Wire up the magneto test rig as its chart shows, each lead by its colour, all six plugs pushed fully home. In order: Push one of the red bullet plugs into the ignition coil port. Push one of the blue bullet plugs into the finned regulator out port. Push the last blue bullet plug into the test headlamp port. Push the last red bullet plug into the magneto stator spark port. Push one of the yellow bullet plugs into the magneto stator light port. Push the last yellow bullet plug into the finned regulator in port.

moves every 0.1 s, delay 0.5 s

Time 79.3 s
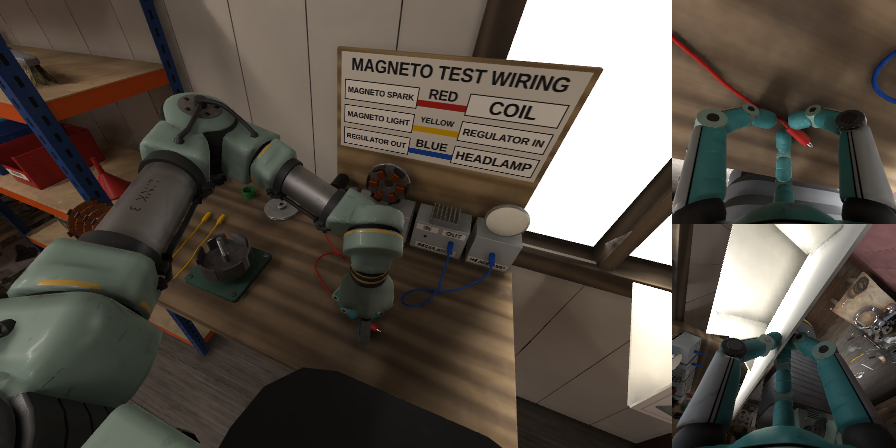C541 R658543268500600500460500408000t500489646i504502646m495502645e636512207 L515623324500600500590500544015t500515633i516491632m489493633e453539348 E523542

L499486501t500497499i498501499
L499480502
L500475503i499500500
L502474505t500498499i501499501m501502499
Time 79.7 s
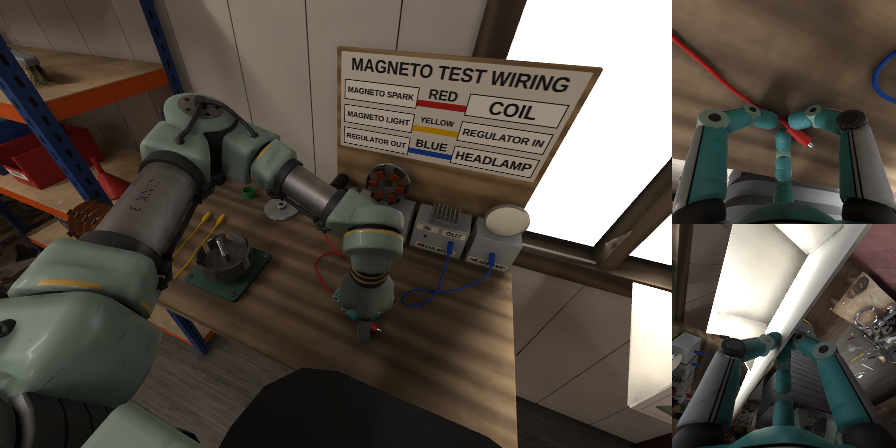C541 R658543268500600500460500408000t500489646i504502646m495502645e636512207 L515623324500600500590500544010t500514632i512494631m490493632e453539348 E523542

L502480504
hold
hold
L499498500i500500501m501502500
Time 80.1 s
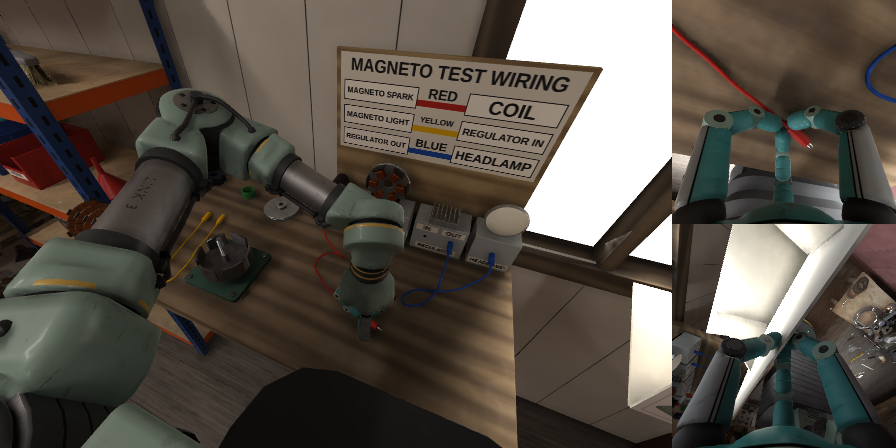C541 R658543268500600500460500408000t500489646i504502646m495502645e636512207 L515618324500600500590500544008t500513632i510494630m491493632e452536348 E523542

Li499500500m501501500
Lt500496501i498501502m502502502
Li497502501m503501501
Lm503502501
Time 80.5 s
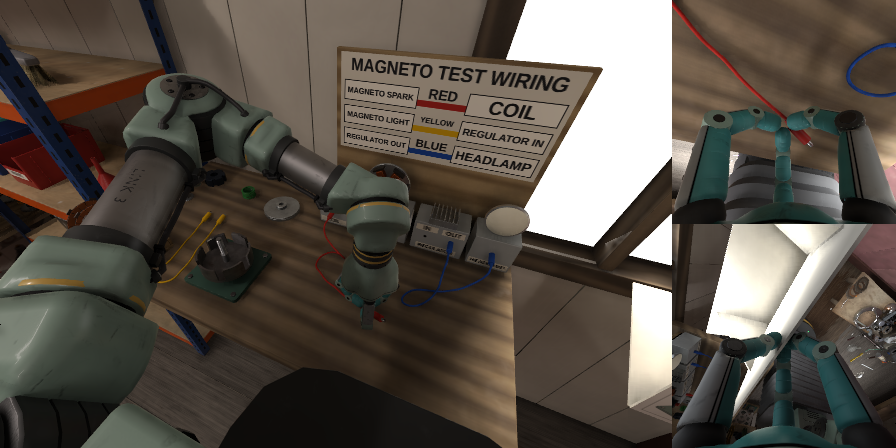C541 R658543268500600500460500408000t500489646i504502646m495502645e636512207 L516613326500600500590500544007t500512631i511494631m491494631e452533347 E523542

Lt500496500i496503500m504502500
Lt500496500i496502500
L499496498500501500500t500506500i504498500m494497500
L501486496500505500500t500512499i509495499m490495498
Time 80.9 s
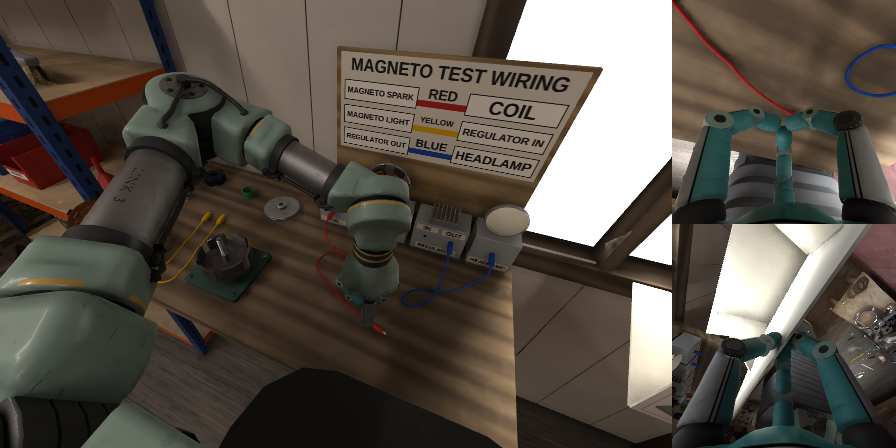C541 R658543268500600500460500408000t500489646i504502646m495502645e636512207 L516613326500600500590500544003t500509632i509494632m493496632e452533347 E523542

L503476494500509500500m490495499
L504470493500511500500
L503472493500510500500
L501481495
L500490498
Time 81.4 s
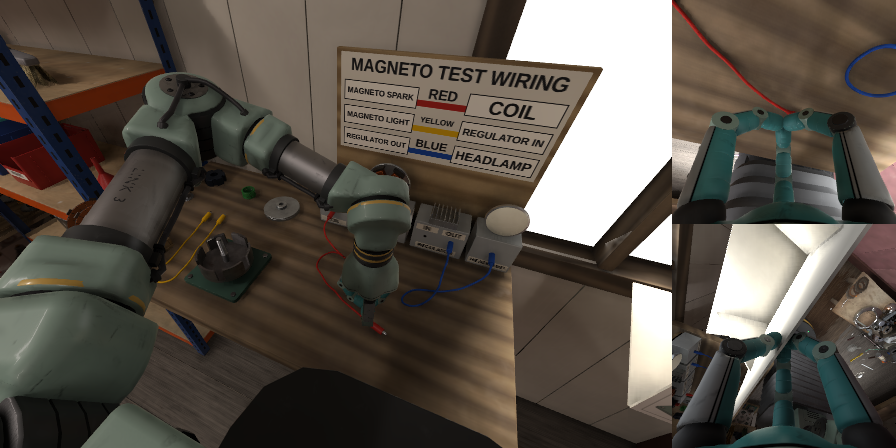C541 R658543268500600500460500408000t500489646i504502646m495502645e636512207 L516613325500600500590500544003t500510633i509495633m492495633e452532347 E523542

hold
hold
hold
hold
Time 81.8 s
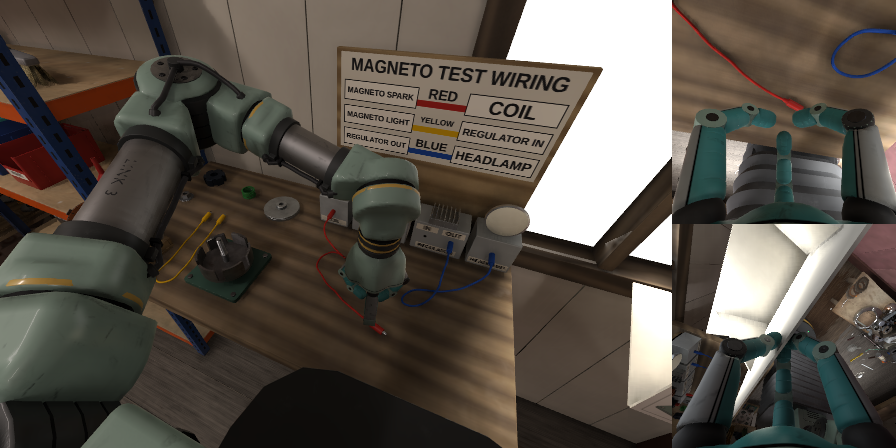C541 R658543268500600500460500408000t500489646i504502646m495502645e636512207 L517604324500600500594500533022t500519632i516491632m484491633e453526345 E523542

hold
hold
L499499499
hold
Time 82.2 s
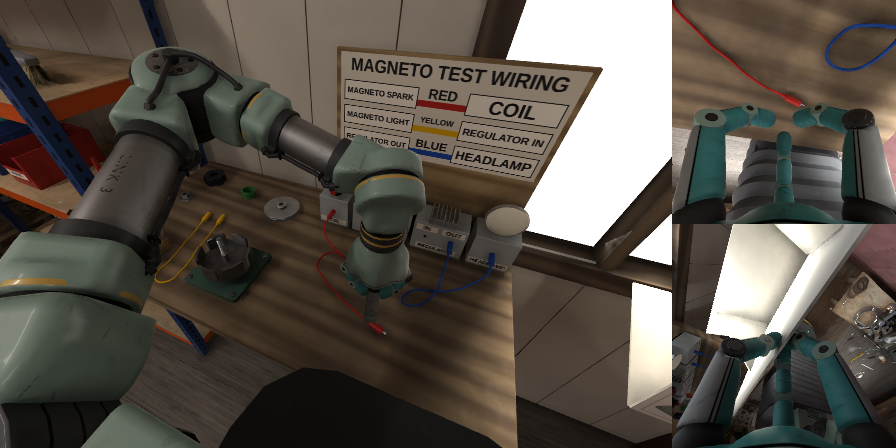C541 R658543268500600500460500408000t500489646i504502646m495502645e636512207 L518603323500600500595500532022t500519633i517491632m483491633e453526345 E523542

hold
L499509499500501500500
L499520499500502500500
L499532499500504500500
L499537499500504499500
L499538499500504499500
L500535499
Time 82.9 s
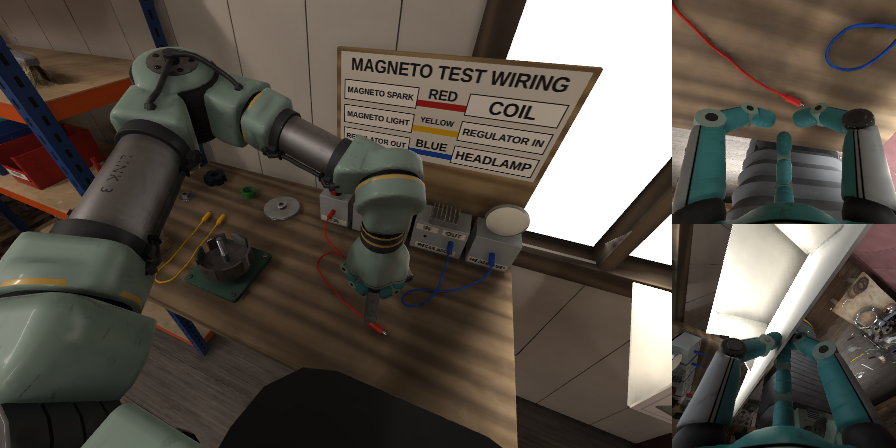C541 R658543268500600500460500408000t500489646i504502646m495502645e636512207 L518603323500600500595500532022t500519633i517491632m483491633e453526345 E523542

L500529499
L500521499
L499513499
hold
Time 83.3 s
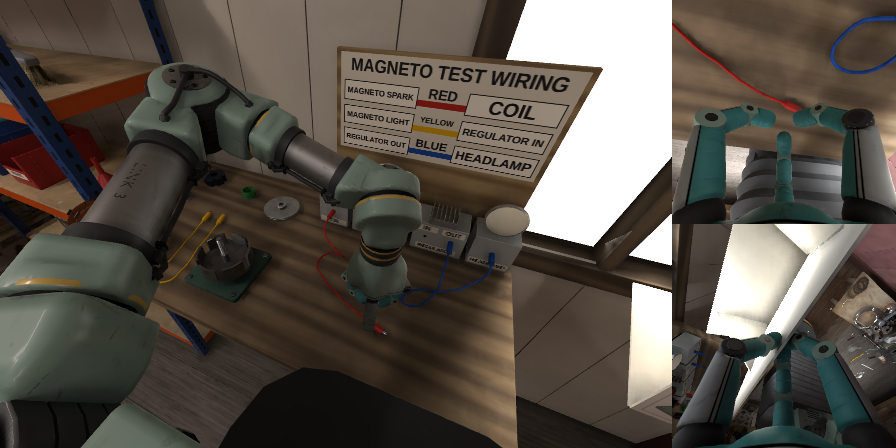C541 R658543268500600500460500408000t500489646i504502646m495502645e636512207 L518613323500600500596500529022t500519633i517491632m483491633e455533347 E523542

Li500500501
hold
Lt500495500i498501502m504502500
Lm505503500
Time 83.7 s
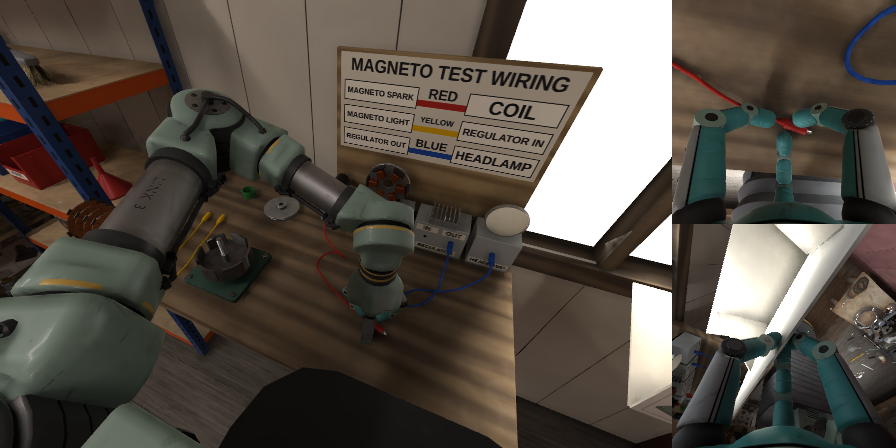C541 R658543268500600500460500408000t500489646i504502646m495502645e636512207 L518623323500600500596500527022t500519633i517491632m483491633e457539348 E523542

Lt500495500i502499502
Lt500496500m505503499
L499500499t500500499i500501500m502501498
L499497499t500498498i496503499m505503496
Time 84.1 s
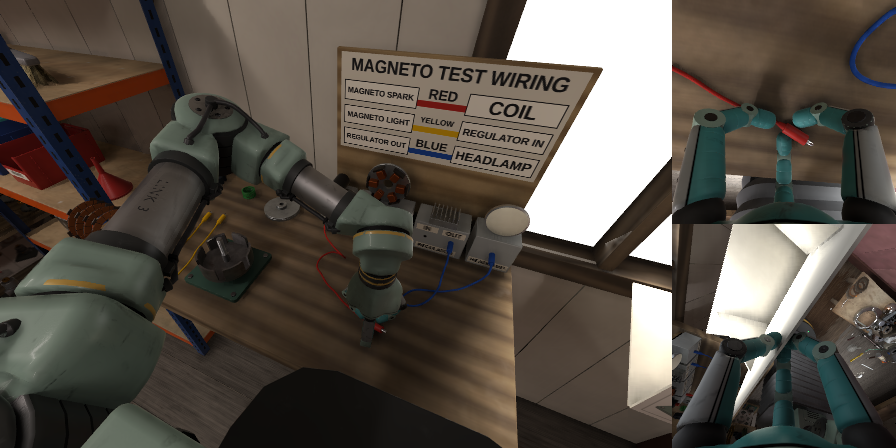C541 R658543268500600500460500408000t500489646i504502646m495502645e636512207 L518623323500600500596500527021t500519633i516491631m484491633e457539348 E523542

L499493499t500497498i495503499m505504496
L499486500t500497498
L500480501
L500475504t500498499i499500500m503503498
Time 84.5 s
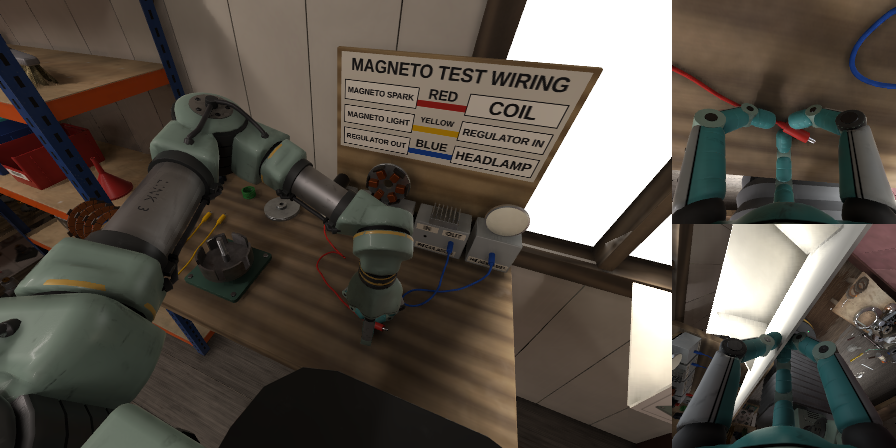C541 R658543268500600500460500408000t500489646i504502646m495502645e636512207 L518623323500600500596500527016t500514633i516490631m488492633e457539348 E523542

L501474505
L501480505
hold
hold
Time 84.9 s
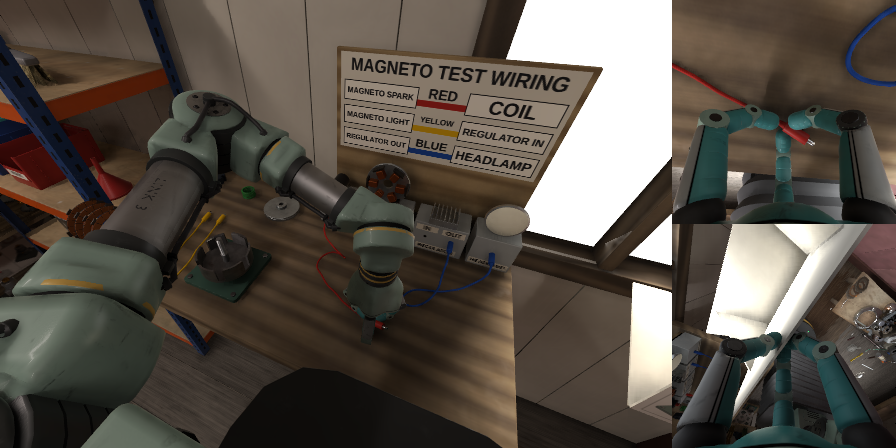C541 R658543268500600500460499408000t500489646i504502646m495502645e636512207 L518620323500600500596500527012t500514632i513493631m489493632e456537348 E523542

hold
hold
L497489508500490500500
L494480518500479499500
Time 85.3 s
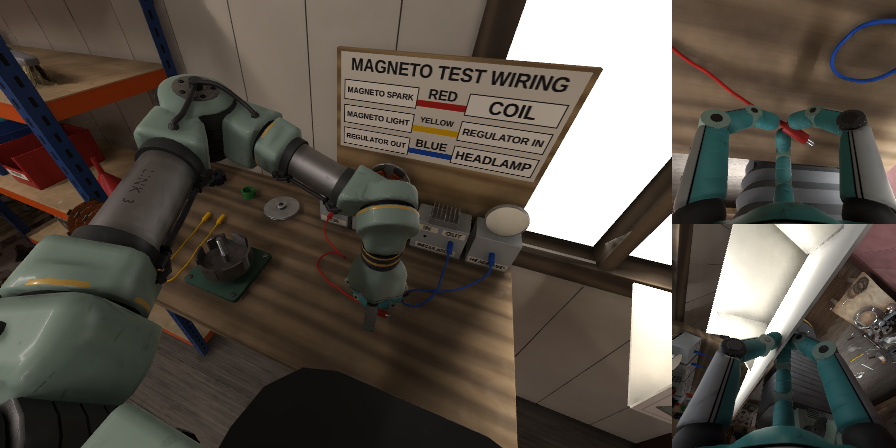C541 R658543268500600500460500408000t500489646i504502646m495502645e636512207 L519614325500600500596500527012t500514632i513493631m489492632e455533347 E523542

L491473530499464498500
L488474537499453497500
L486482542499446497500e472499498
L486490543499442497500
L486500542500442497500
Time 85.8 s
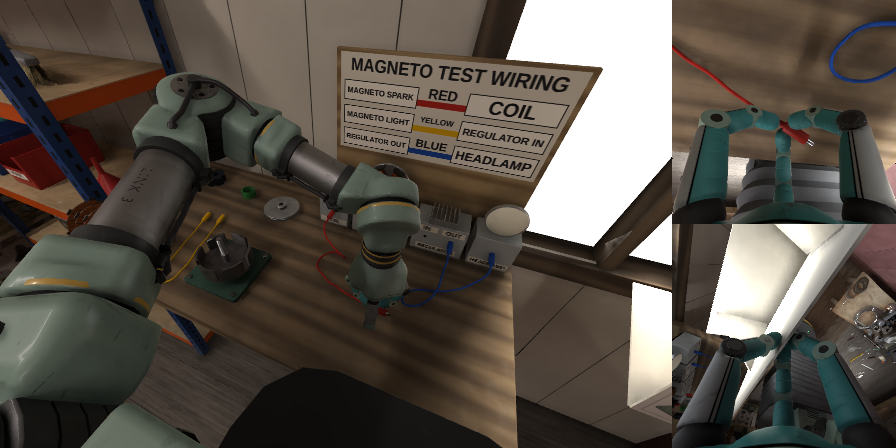C541 R658543268500600500460500408000t500489646i504502646m495502645e636512207 L519612326500600500595500531012t500514632i512493631m489492632e453532347 E523542

L487506541500441497500
L488511541501442497500t500497499i499501500m504503498
L490514542501442497500i498501499m504504497
L493517544502442498500t500497498m505504497
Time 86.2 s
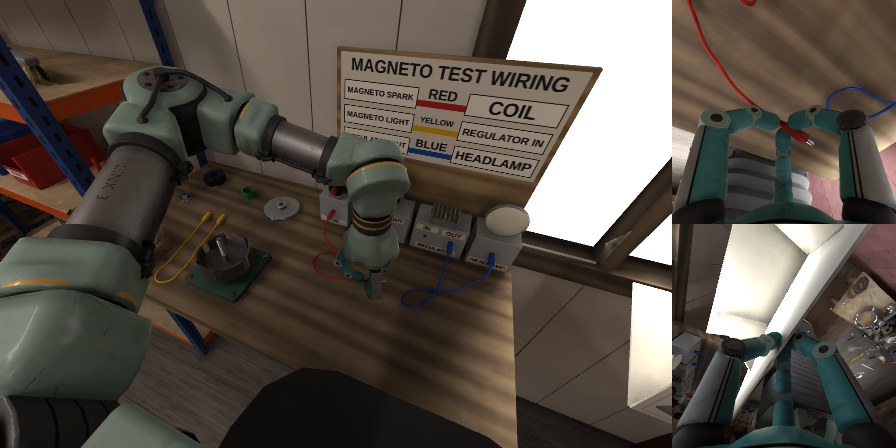C541 R658542268500600500460500408000t500489646i504502646m495502645e636512207 L516605338503600500567498574012t500514632i512493631m489492632e444531346 E523542

L498519545502443498500t500496498i498501499
L505520544503453499500
L511520542503465499500
L513515535502480499500t500497499i499500500m503504498
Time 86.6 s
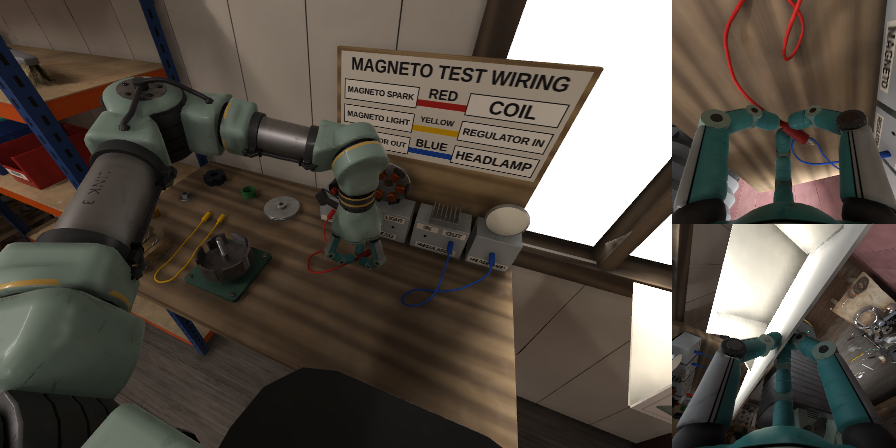C541 R658542268500600500460500408000t500489646i504502646m495502645e636512207 L512607352506600503508497600011t500514632i512493631m489492632e438536346 E523542

L511509527
L506503516
hold
hold
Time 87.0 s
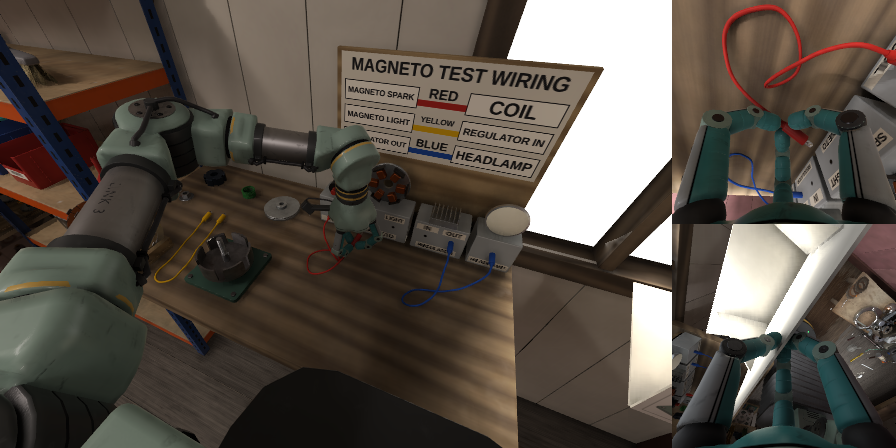C541 R658542268500600500460500408000t500489646i504502646m495502645e636512207 L512613367504600508450495587010t500513632i511494630m490492632e442543348 E523542

hold
hold
L500499502
L500500504
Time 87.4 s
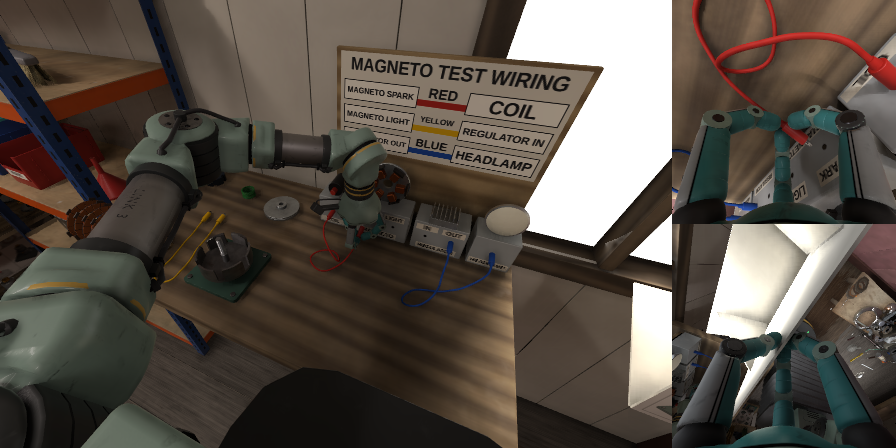C541 R658542268500600500460500408000t500489646i504502646m495502645e636512207 L515617376504599509440495580010t500513633i511494631m490492633e446545348 E523542

L500500506
L500500507
L501500507
L501499506
L501499505
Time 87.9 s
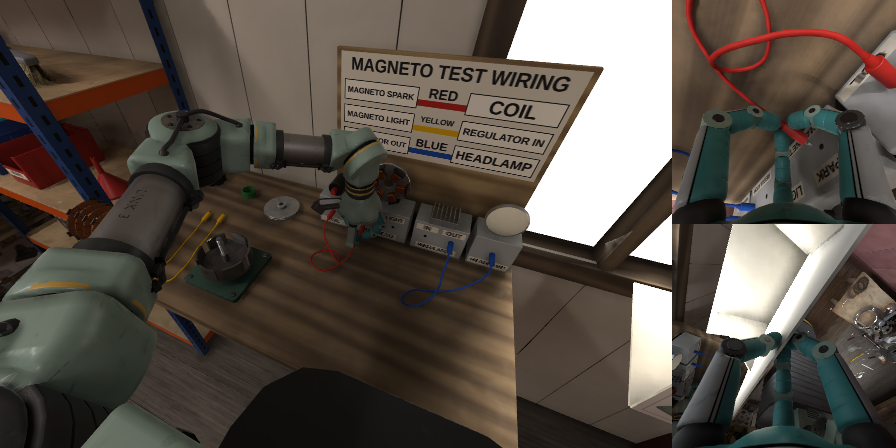C541 R658542268500600500460500408000t500489646i504502646m495502645e636512207 L516617376504599510440495580010t500513633i511494631m490492633e447545348 E523542

L501498504
L500494502
L500489501
L500484500
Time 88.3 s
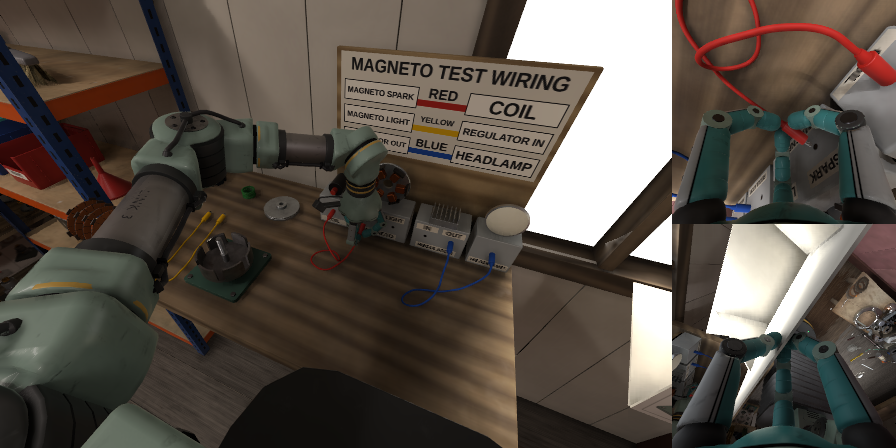C541 R658542268500600500460500408000t500489646i504502646m495502645e636512207 L516617379504599509440495580010t500513633i511494631m490492633e448546348 E523542

L501482500t500496498i498501499m504505497
L501486500i497502498m505505496
Lm505506496
L500494501t500495496i496503498
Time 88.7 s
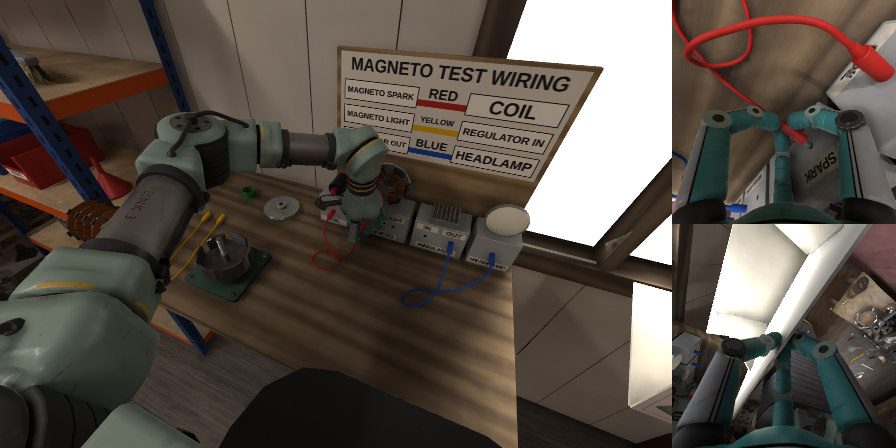C541 R658542268500600500460500408000t500489646i504502646m495502645e636512207 L517617380504599509440495580010t500513633i511493631m490492633e449545349 E523542

hold
hold
hold
Lt500492494i493504496m509508493
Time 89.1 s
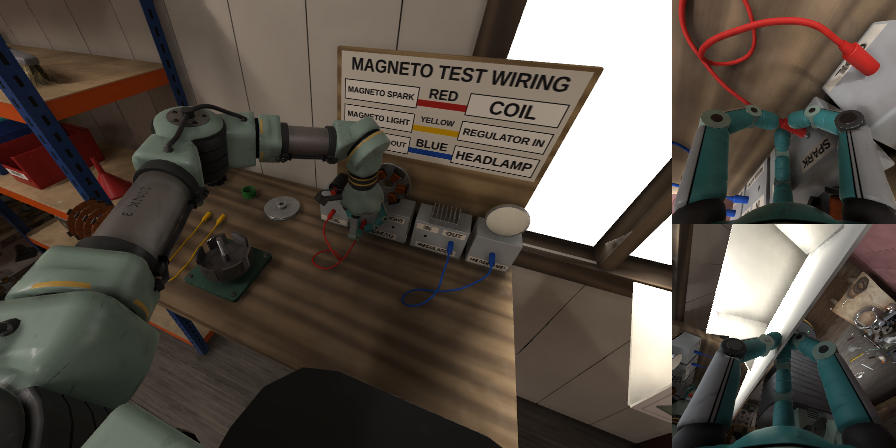C541 R658542268500600500460500408000t500489646i504502646m495502645e636512207 L517613379504600509440495580012t500514634i513492631m490491634e449543348 E523542

L500496502t500489492i488507493m513510489
L501496503t500488491i487507491m514511487
L501496503t500487491
L502496504502500499500
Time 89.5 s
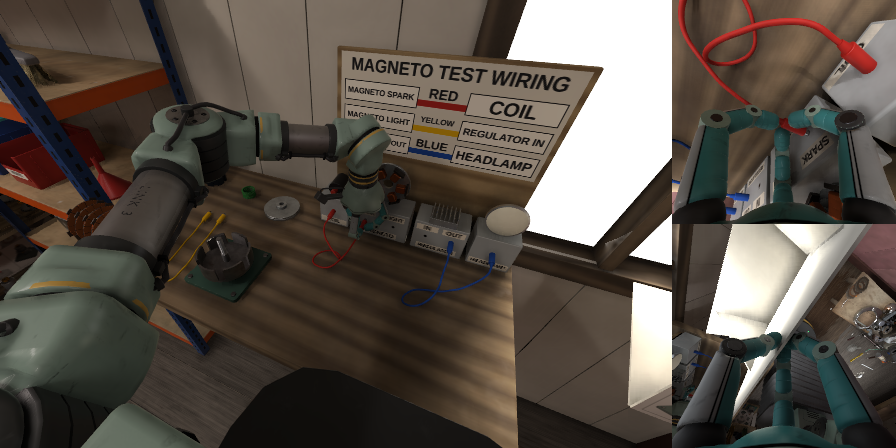C541 R658542268500600500460500408000t500489646i504502646m495502645e636512207 L517613379504600509440495580012t500514634i513493631m490492634e449543348 E523542

L502496506i487508491
L503496507504501498500
L503496508505501498500
L504496508507501497500
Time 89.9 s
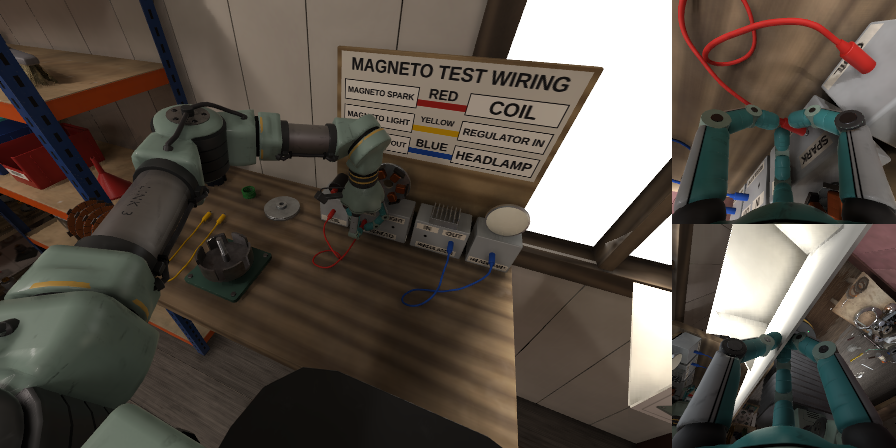C541 R658542268500600500460500408000t500489646i504502646m495502645e636512207 L517613380504600509440495580012t500514634i513493631m490491634e450543348 E523542

L504496509508501497500
L504495509507501497500
L503494509
L503494509504501498500
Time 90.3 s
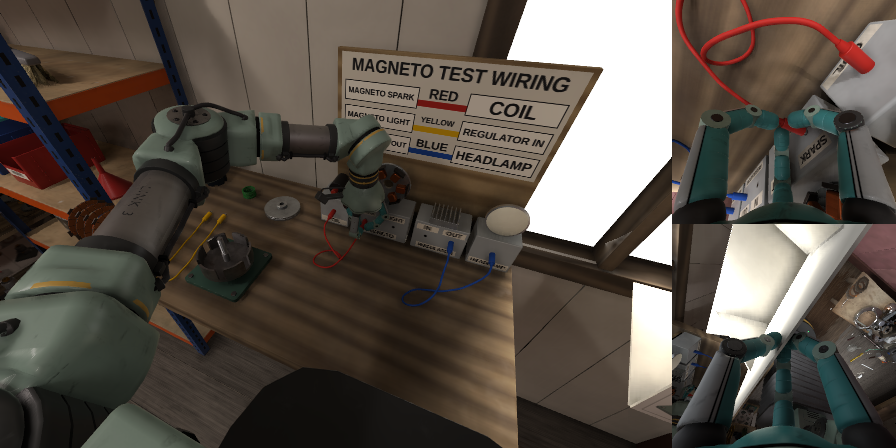C541 R658542268500600500460500408000t500489646i504502646m495502645e636512208 L517613380504599511439494579012t500513635i513492632m490491634e450543349 E523542

hold
hold
hold
L504493508
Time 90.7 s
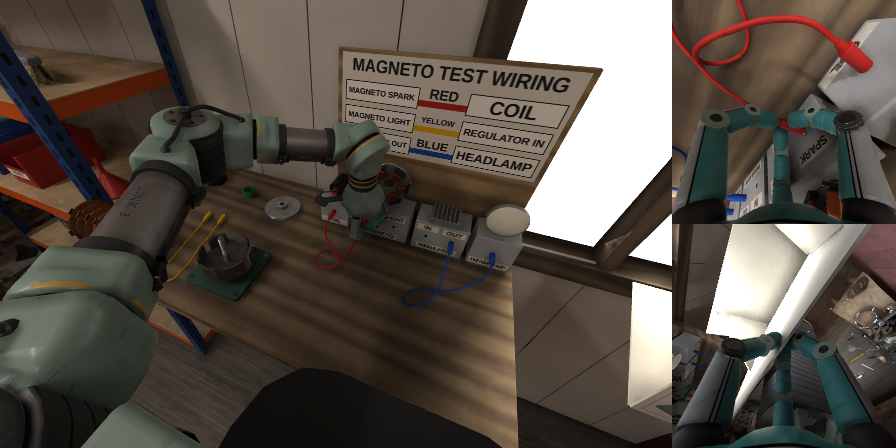C541 R658542268500600500460500408000t500489646i504502646m495502645e637512208 L518613381506599516439491579012t500513635i514492632m491490634e448544349 E523542

L505492508
hold
L506491508
hold
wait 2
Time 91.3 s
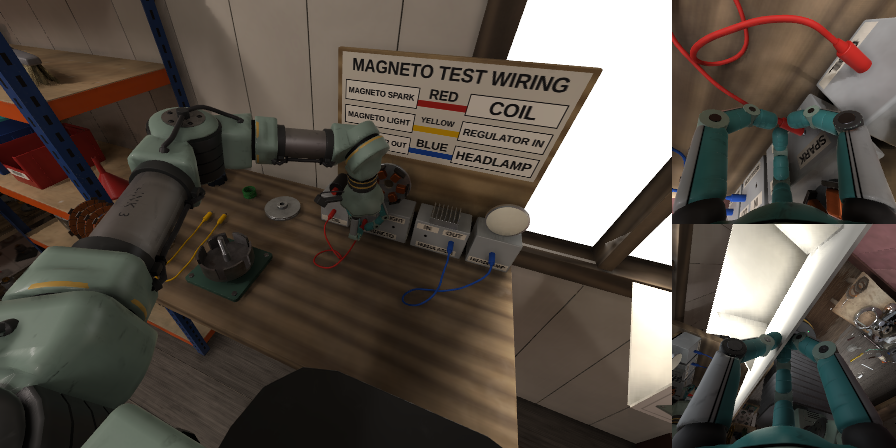C541 R658542268500600500460500408000t500489646i504502646m495502645e637512208 L518613381506598517439491579012t500513635i514491632m492490634e448544349 E523542

L506491508
L506490508
L507490508
L507489508t500487490i484509491m513513487
hold
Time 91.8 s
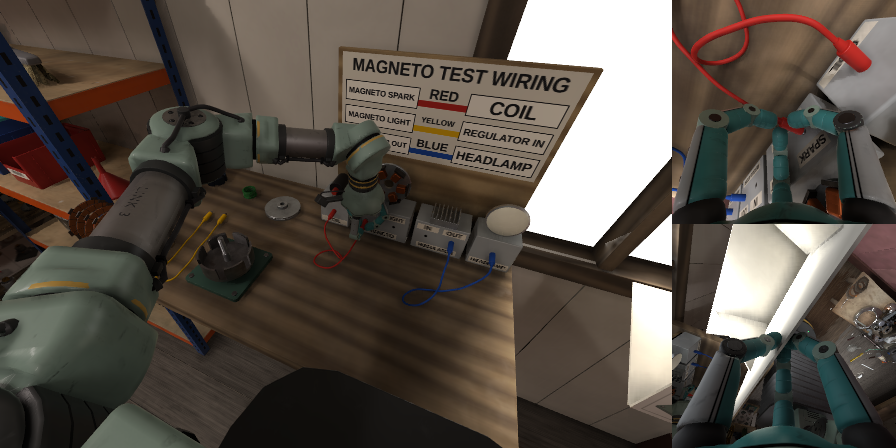C541 R658542268500600500460500408000t500489646i504502646m495502645e637512208 L518613381506598516439491579012t500513635i514491632m492490634e449544349 E523542

hold
L504493503t500487489i486507492m512510488
L503494501t500493492i491505496m506507493
L502494499t500505496i503498500m492499498
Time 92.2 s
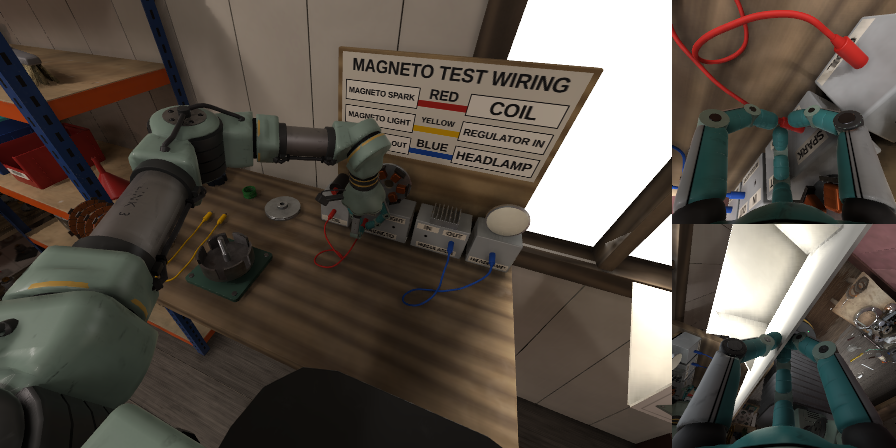C541 R658542268500600500460500408000t500489646i504502646m495502645e637512208 L518612381506598517439490578012t500514636i514492631m492491634e449543349 E523542

L501494497t500509497i506496501m488497499
L500495497t500509498i507495501m486496500
L498496496t500508500i505496501m489497501
L493488495t500505499i502498501m492499501
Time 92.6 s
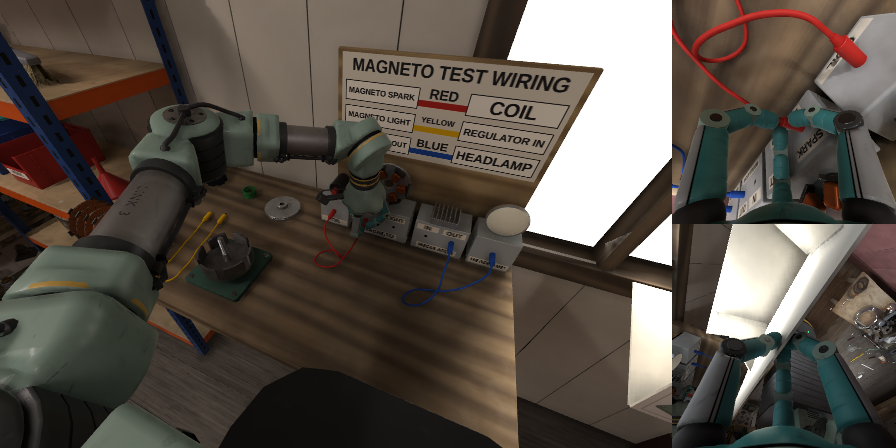C541 R658542268500600500460500408000t500489646i504502646m495502645e637512208 L518612381506598517439490579012t500515636i514493631m493491633e449543349 E523542

L487479492t500503499
L473471490t500500499m498500500e475481495
L458469490t500498500m502500500e462480492
L444474492t500497501e449483488
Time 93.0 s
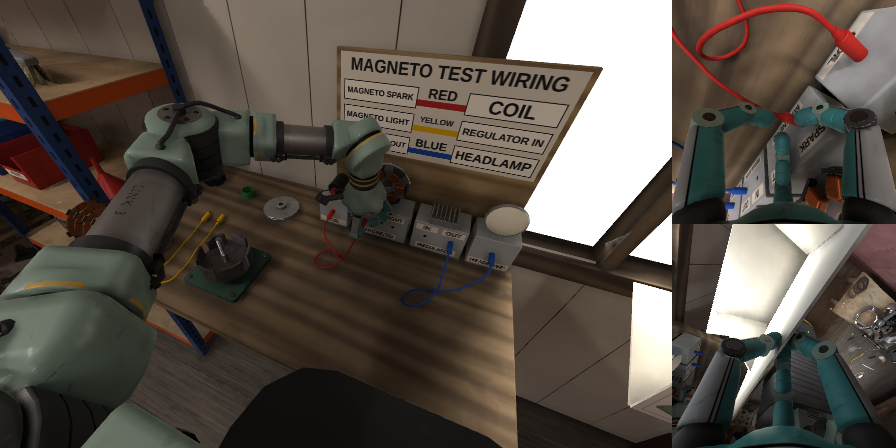C541 R658543268500600500460500408000t500489646i504502646m495502645e636512207 L518611380508598519440489579030t500524633i520488632m481488632e447542348 E523542

L436480496499500500500t500497501i499501500m503501500e444489485
L432488499498499500500t500498500i497502499m502501499
L430492502497498501500t500498500i499501500m502501500
L430495505496496502500t500498499i497502498m503502499
